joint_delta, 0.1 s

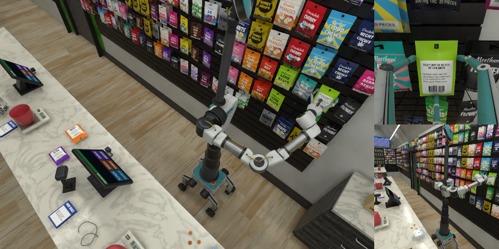R joints 87 2 -67 78 -70 33 -86, 479 414 455, 2 99 -12, 87 -8 -49, 139, tips 0 -68 202, 59 34 203, -80 46 201. Torso joints 481. Base. Camera 539 -928 1470, -42 46 -78, 73 68 1

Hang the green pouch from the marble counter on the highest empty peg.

R498500502500502501497485t500503501i497498500m504498501 B500500500
